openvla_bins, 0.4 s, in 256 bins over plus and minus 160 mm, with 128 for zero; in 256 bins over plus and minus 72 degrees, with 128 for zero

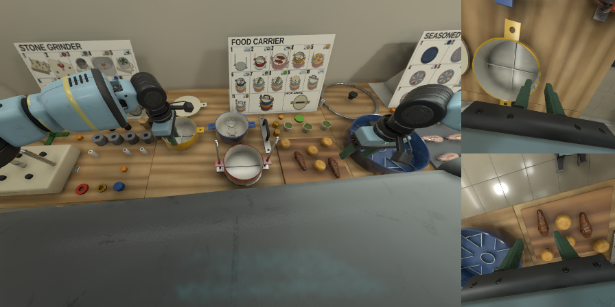R 405 4 504, 1 49 87, -100 5 -1, 61. L -208 -55 572, 0 49 87, 6 87 -49, 27. Base. Head -6 60. Camera 554, 0 -50 -87

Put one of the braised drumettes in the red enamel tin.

142 134 126 129 131 130 140 128 128 128 128 128 128 63 128 128 128 128 128
